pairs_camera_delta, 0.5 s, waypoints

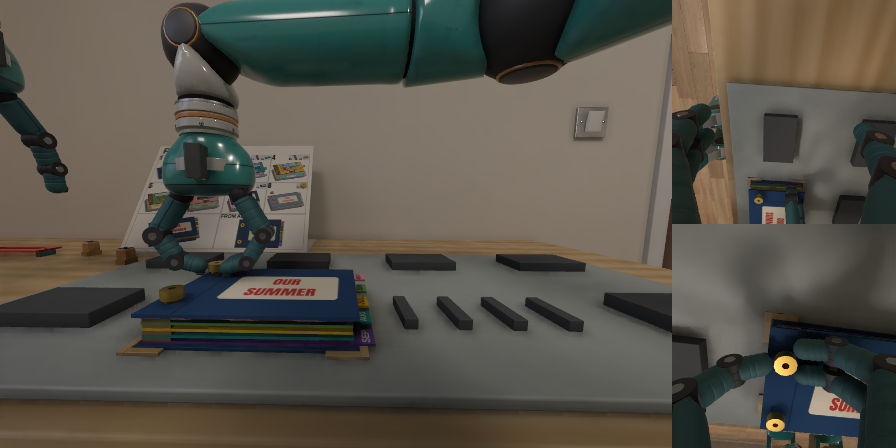R -134 55 270, 0 99 10, 99 -2 15, 16, tips 0 -18 129, 12 15 130, -12 15 130. L -354 -47 232, 0 100 10, 1 -10 100, 124, tips 0 71 146, 12 -70 147, -12 -70 146. Base. Head 1 6. Camera 120, 0 -99 -10

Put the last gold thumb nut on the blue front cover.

R: position x=-2 y=+0 z=-1 rotation rx=+0.0 ry=-40.4 rz=-4.1 grip=+2 thumb thumb_x=+0 thumb_y=-1 thumb_z=+0 index index_x=+0 index_y=+1 index_z=+0 middle middle_x=+0 middle_y=+1 middle_z=+0 | L: position x=+0 y=+0 z=+0 grip=-1 thumb thumb_x=+0 thumb_y=+0 thumb_z=+0 index index_x=+0 index_y=+1 index_z=+0 middle middle_x=+0 middle_y=+0 middle_z=+0 | base forward=+0 left=+0 turn_left=+0.0 | head pan=+0.1 tilt=+0.0
